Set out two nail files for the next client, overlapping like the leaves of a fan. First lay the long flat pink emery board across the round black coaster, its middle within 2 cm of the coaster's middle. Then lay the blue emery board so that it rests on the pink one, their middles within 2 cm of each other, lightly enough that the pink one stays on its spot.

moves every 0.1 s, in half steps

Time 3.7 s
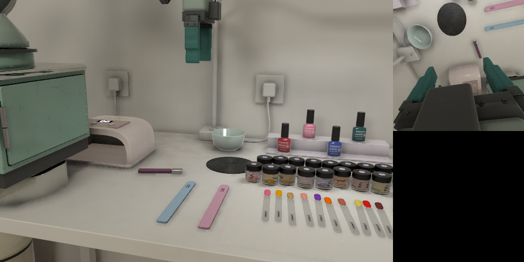C515 R503513451500600500473500404094e448398428

R500500500500500500460
R500508490500498500460
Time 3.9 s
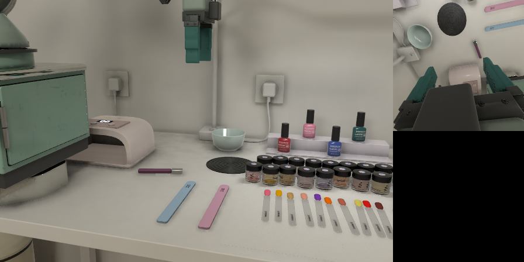C515 R503513451500600500473500404090e448398428

R501520476500496500460
R505536455500484500461
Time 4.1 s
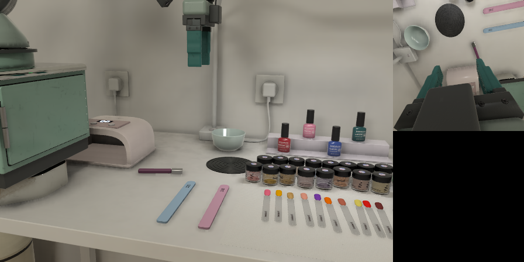C515 R503516448500600500475500403061e449399428

R507548439500466500500
R506558431500452500500
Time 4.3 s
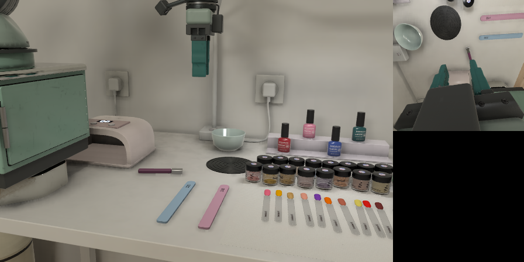C515 R504522441500600500489500401044e453400425

R505556433500446500500
R505556430500444500500
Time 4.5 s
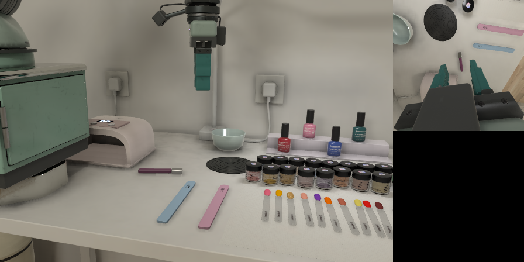C515 R504528434500600500510500400044e458402421

R508554432500444500500
R506556431500442500500
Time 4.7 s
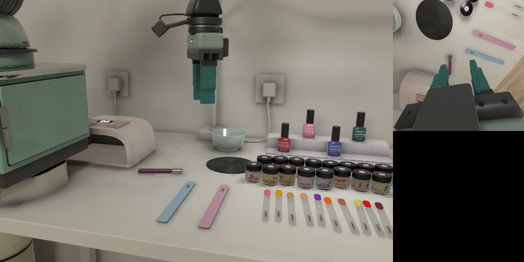C515 R505534427500600500530500405044e462405417

R506556431500442500500
R507554434500444500500
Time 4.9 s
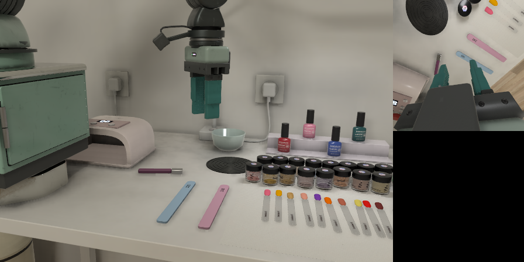C515 R505540419499600500549501413044e467408411

R508554432498444499500
R506556431500442497500
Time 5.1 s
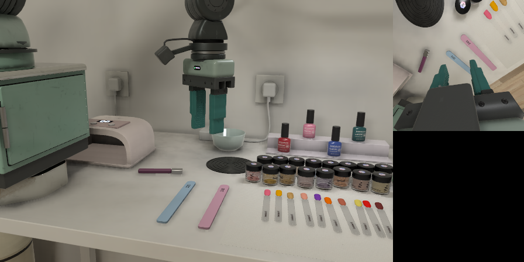C515 R506545412500600500566500425044e471412405

R506556431500442500500
R505554433500444500500
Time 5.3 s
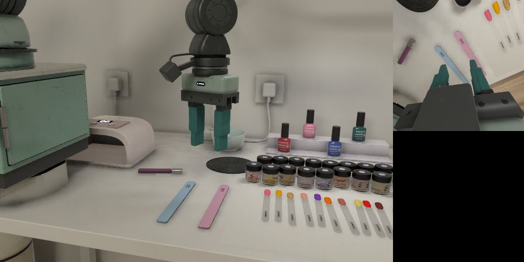C515 R507551405500600500581500441044e474417399

R507554434500444500500
R507560434500450500500
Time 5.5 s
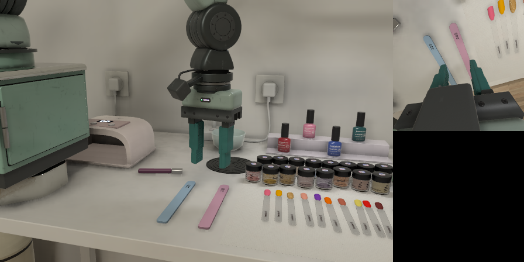C515 R508557398499600500591501459044e477422392

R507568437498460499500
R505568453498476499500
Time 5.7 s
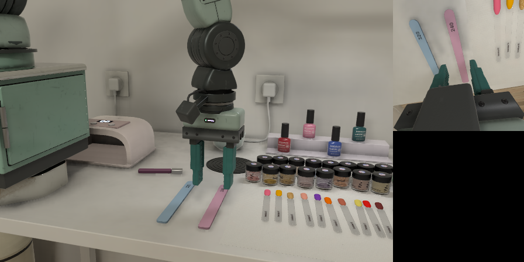C515 R508565391500600500596500471044e480428386

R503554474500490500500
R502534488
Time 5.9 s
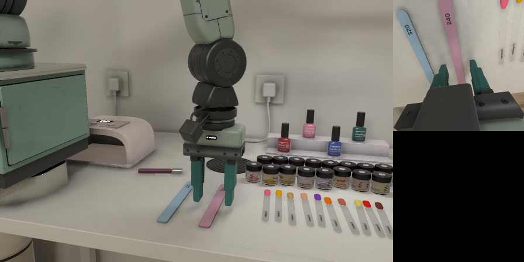C515 R508570389499600500596501473044e483433384

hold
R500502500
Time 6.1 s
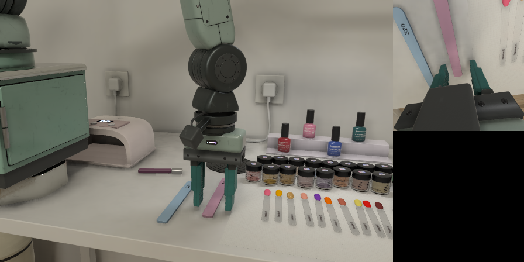C515 R508571389499600500596501473044e484435384

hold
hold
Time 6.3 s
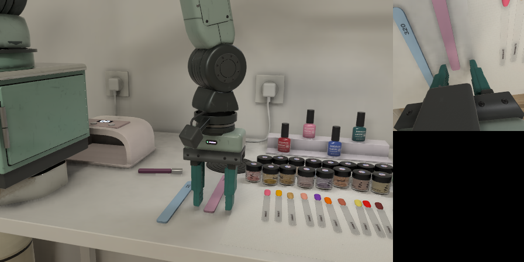C515 R508571389500600500596500473044e484435384

R500500503
R502500514
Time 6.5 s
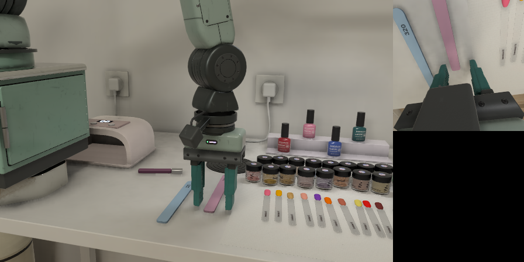C515 R508571390500600500596500473044e484435384

R503500528
R505500545498498499500
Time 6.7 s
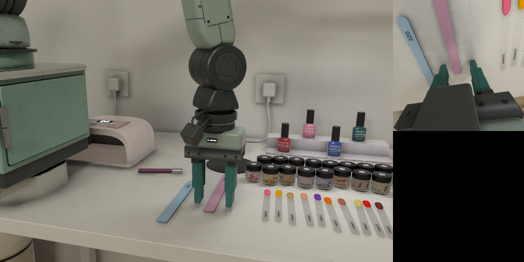C515 R509571393500600500596500473044e484434387

R505500555
R504500549
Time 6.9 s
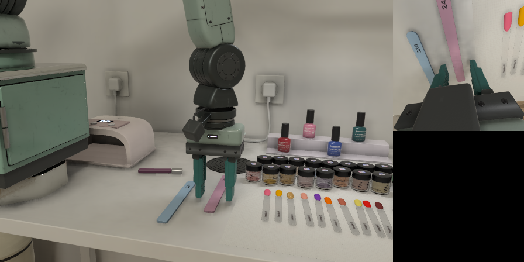C515 R509571399500600499596500474044e486434393

R505500535
R503500518
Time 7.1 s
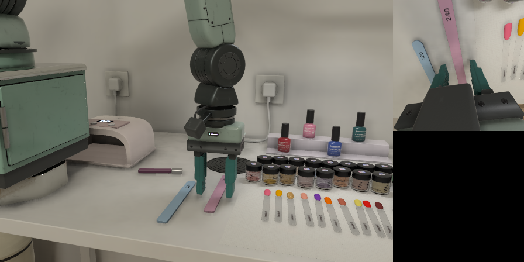C515 R510571402500600499596500474044e487434396

R501500508501500498500
hold
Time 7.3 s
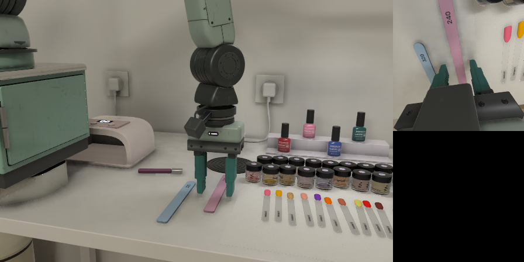C515 R510571403501600500596499473044e487434397

hold
hold
R500502500
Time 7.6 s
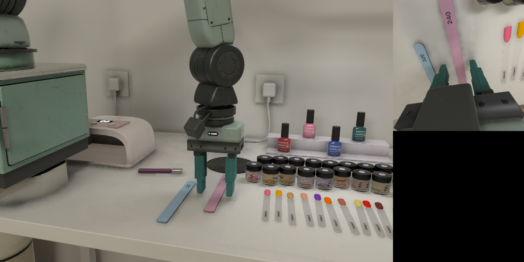C515 R510571403501600500596499473044e487434397

R500506500
R500508500500500503500
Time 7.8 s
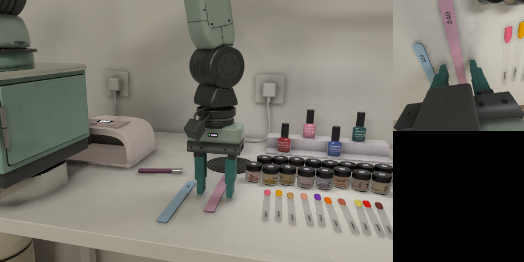C515 R510572403501600500596499473044e487434397

R500508500
R500508500
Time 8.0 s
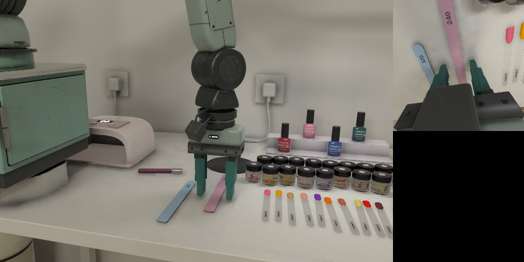C515 R510572403500600500596500474044e487435396

R500508500
R500508500
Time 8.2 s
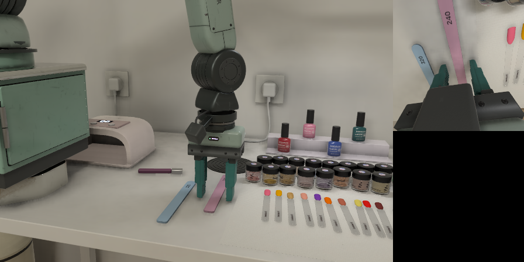C515 R510573403500600500596500473044e488436396

R500506500
R500506500
R500508500
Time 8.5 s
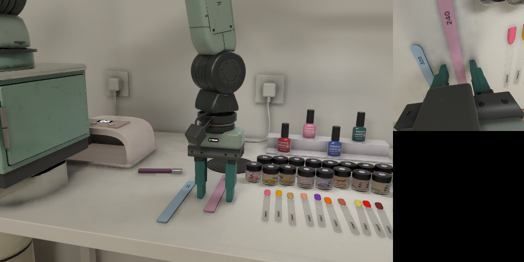C515 R510574403500600500596500473044e488437396

R500500500
hold
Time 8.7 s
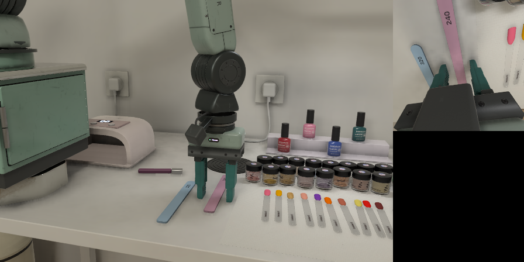C515 R510574403500600500596500473044e488437396

hold
hold
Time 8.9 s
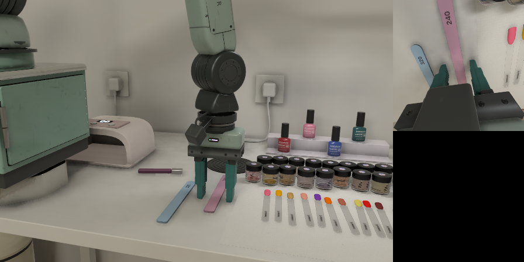C515 R510574403500600500596500473044e488437396

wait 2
R500500500500500500460
R500500500500500500460
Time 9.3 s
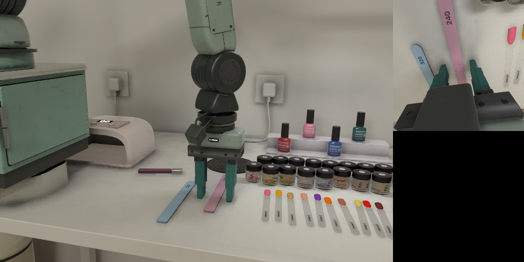C515 R510574403500600500596500473038e488437396

R500500500500500500462
hold
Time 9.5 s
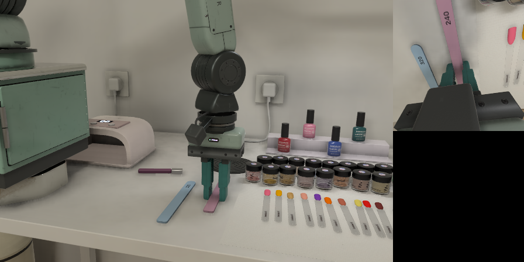C515 R510574403500600500596500473018e488437396

hold
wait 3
R500484500
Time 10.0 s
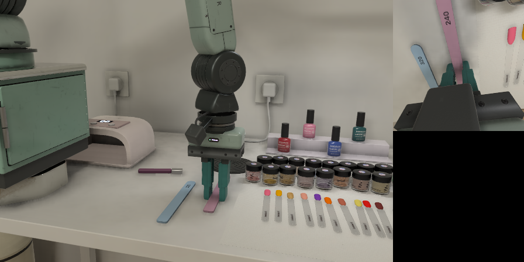C515 R510574403500600500596500473018e488437396

R501470506
R506456525500502500500
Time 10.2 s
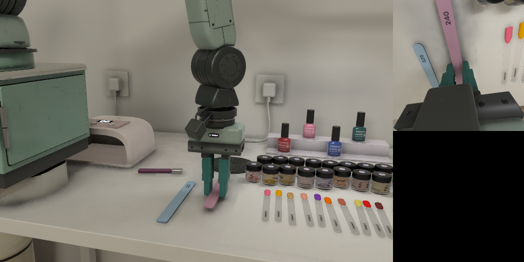C515 R510571403500600500596500473018e487434396

R510454549500506500500
R516468576500512500500
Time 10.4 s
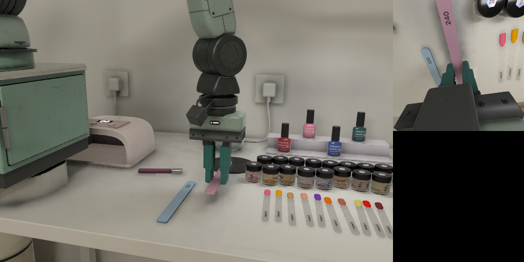C515 R511566408500600500596500472018e485430399

R519488595500516500500
R524498608500520500500
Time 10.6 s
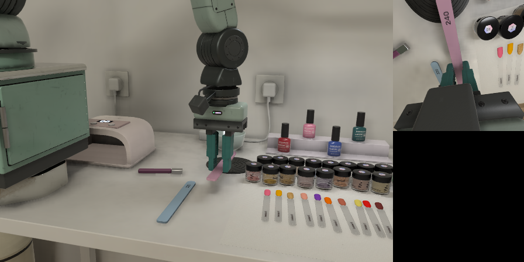C515 R513564418500600500594500466018e485430406

R522502607500520500500
R520506603500516500500
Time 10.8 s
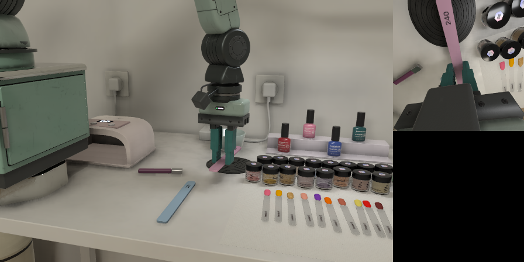C515 R516564429500600500591500459018e486431414

R519514592502514501500
R513526564
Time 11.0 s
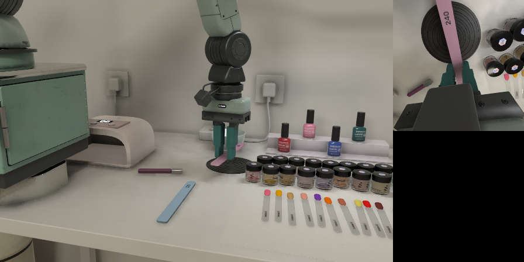C515 R518565439499600500589500455018e487433421

R507532533
R503522512
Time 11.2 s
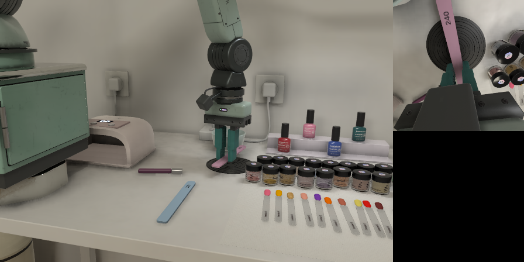C515 R518569443499600500588501453018e488437424

hold
R501500498
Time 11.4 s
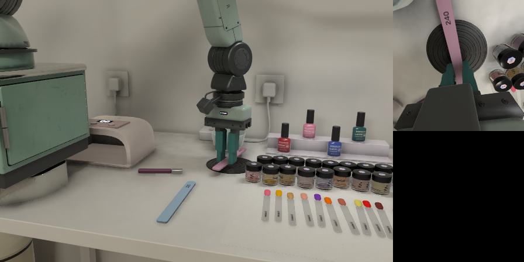C515 R519570443499600500589501454018e489438425

hold
R498502499
R500510497498500499500
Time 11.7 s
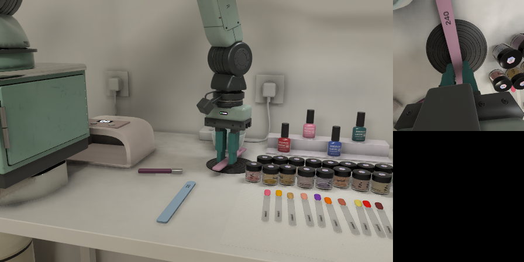C515 R519570443500600500589501454018e489438424

R499518494
R500516497
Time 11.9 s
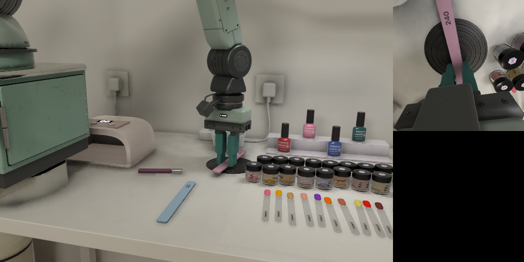C515 R519572443500600500589500454018e489439425

R500510497500500500514
hold
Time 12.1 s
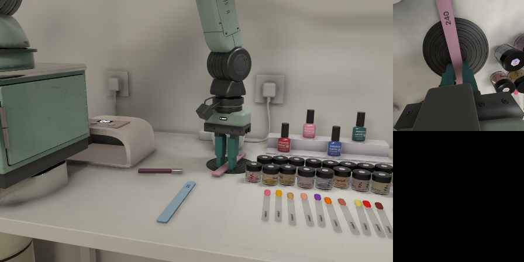C515 R518573443500600500589500454018e490440425

hold
hold
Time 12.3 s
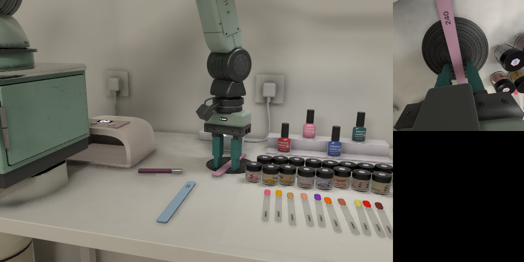C515 R519573442500600500589500454032e490440425

hold
hold
R498480499
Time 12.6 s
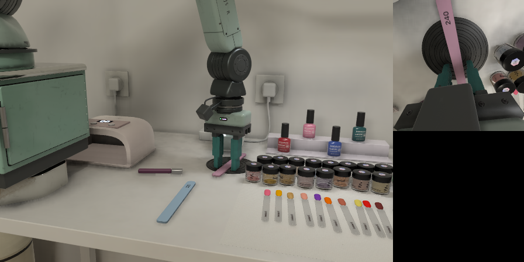C515 R518573442500600500589500454032e490440425

R495460491500500500512
R482452471500498500500
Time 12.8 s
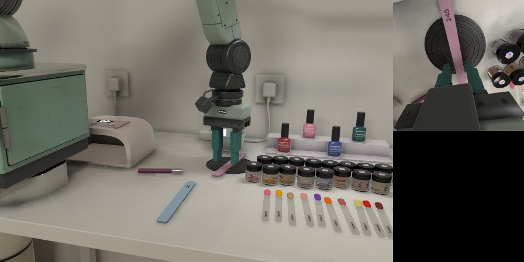C515 R518568441500600500589500454032e488436424

R470458448500494500500
R457474422500490500500
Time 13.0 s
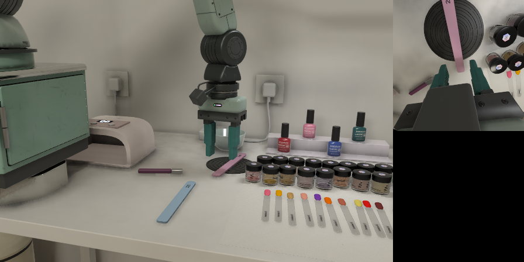C515 R514563435501600500590499456044e486431420

R448492411500488500500
R445500402500488500500
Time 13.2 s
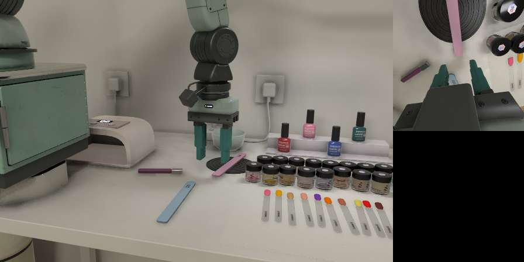C515 R508563425500600500592500460044e484428415

R443500401500486500500
R443500401500486500500
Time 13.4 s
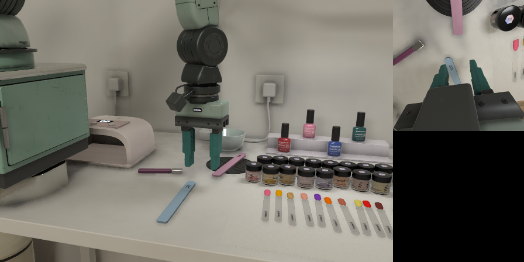C515 R502563414501600500594499465044e483426409

R445502402500486500500
R448510411500488500500
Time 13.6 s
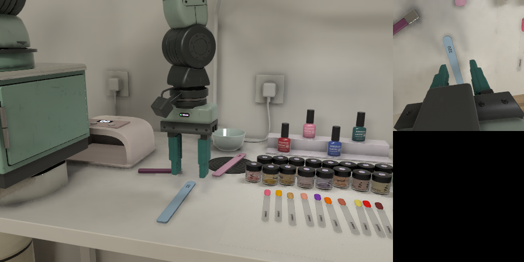C515 R497564404501600500595499470044e482425403

R457522422499492502500
R470534448499496502500
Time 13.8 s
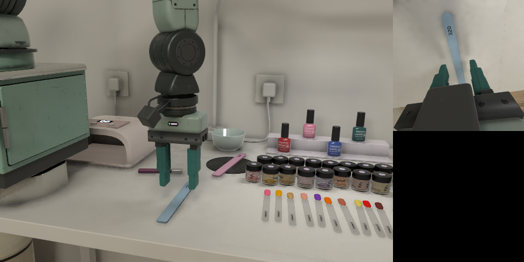C515 R492566397500600500596500472044e482426399

R486536476
R495524491
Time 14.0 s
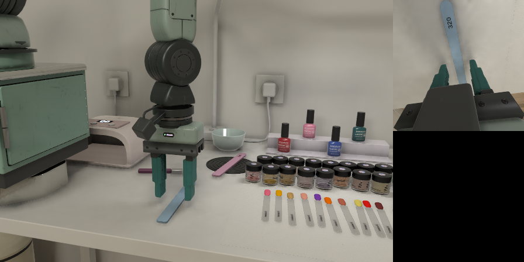C515 R491570395500600500596500472044e484429398

hold
hold
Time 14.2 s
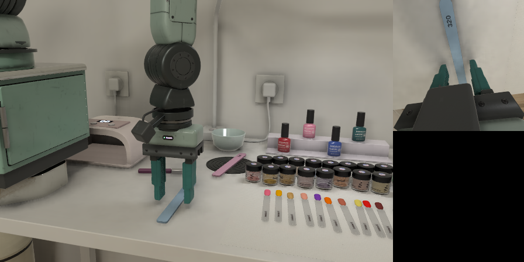C515 R491571395500600500596500472044e485430398

R502500501
hold
